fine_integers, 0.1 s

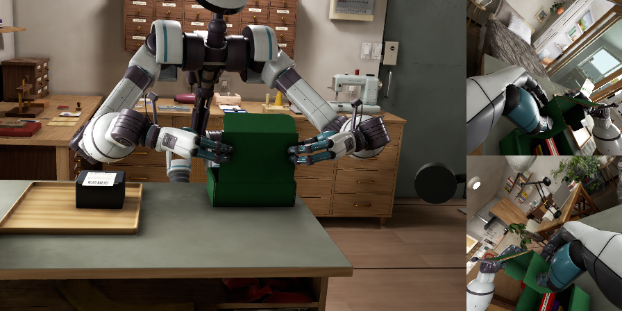R 827 -146 1030, -19 95 -23, 98 17 -8, 28, tips 21 34 153, 30 82 154, 6 82 155. L 851 58 1029, -39 -89 -23, -92 38 9, 29, tips 21 -33 154, 30 -82 154, 6 -82 155. Base. Camera 2173 -510 1361, -93 27 -24, 27 96 6
82656,-14602,102987,-12697,-14200,-9037,2800,2107,3376,15256,2991,8245,15427,619,8186,15457,85139,5820,102888,10966,-15201,7554,2852,2105,-3337,15365,3013,-8248,15434,584,-8210,15456,0,0,0

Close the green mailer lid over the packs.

82110,-14555,102949,-12525,-14702,-9159,2819,2207,3417,15251,2988,8261,15431,621,8200,15464,84430,5758,102747,10791,-15680,7808,2770,2205,-3437,15265,3010,-8253,15432,587,-8210,15461,18,0,0
